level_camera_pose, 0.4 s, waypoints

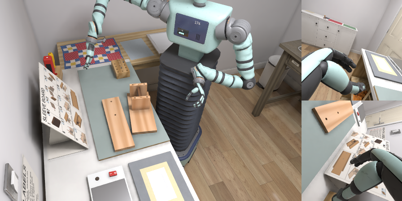R -334 822 1123, -46 88 -6, 18 3 -98, 77, tips 13 -6 105, 18 82 107, 3 85 106. L 252 862 870, -69 43 -58, -65 -2 76, 36, tips 13 -15 105, 18 -64 106, 4 -64 105. Base. Camera 1867, 3 70 71, 100 -5 0
R417705531454588494518503402077t500500500i500500500m500500500 L563715467431543442435498576036t500500500i500500500m500500500 B500500500

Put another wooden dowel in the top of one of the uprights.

R435714521500600501525501403077i500504499m500501500 L563715467431543442435497576037t500501500m500499500
